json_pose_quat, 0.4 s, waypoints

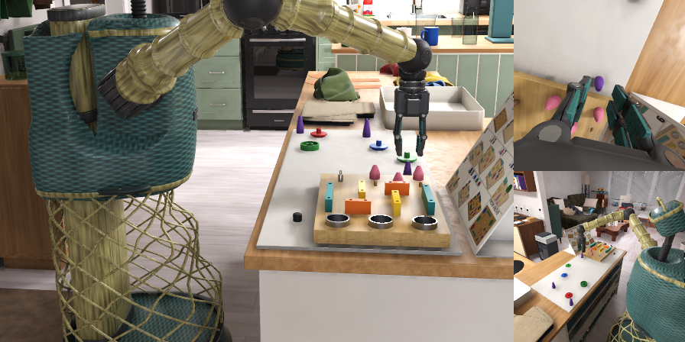R 793 -242 106, 0 0 -100, 100 -2 0, 38. Base. Camera 577 -1916 562, -10 95 -30, 100 10 -2
{"arm": {"position": [0.793, -0.242, 0.106], "rotation": [0.002, 0.714, 0.701, 0.000], "gripper": 0.038}, "base": [0.000, 0.000, 0.000]}

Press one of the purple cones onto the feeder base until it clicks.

{"arm": {"position": [0.792, -0.242, 0.102], "rotation": [0.002, 0.713, 0.702, 0.000]}}
